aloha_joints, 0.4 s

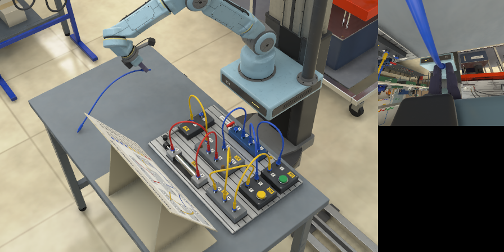R joints 9 38 -9 79 -31 112 -50, 541 -123 166, -44 15 -89, -12 -99 -10, 9. Torso joints 456. Base. Camera 1202 1160 1398, -37 -56 -74, -80 60 -5
[0.166, 0.661, -0.161, 1.372, -0.536, 1.952, -0.879, 0.12, 0.456, 0.000, 0.000, 0.000]

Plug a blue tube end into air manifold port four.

[0.236, 0.529, -0.145, 1.405, -0.348, 1.894, -0.872, 0.00, 0.456, 0.000, 0.000, 0.000]
